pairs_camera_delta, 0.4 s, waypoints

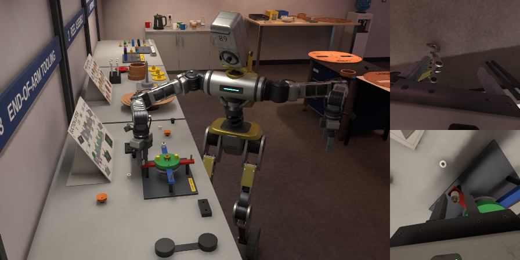R -231 135 1502, -2 90 43, 40 -39 83, 36. L 583 57 1507, -2 90 43, -21 42 -89, 110. Base. Camera 877, 2 -90 -43

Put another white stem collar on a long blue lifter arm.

R: position x=-29 y=-22 z=-6 rotation rx=+0.0 ry=-2.2 rz=-0.9 | L: position x=+0 y=+0 z=+0 | base forward=+0 left=+0 turn_left=+0.0
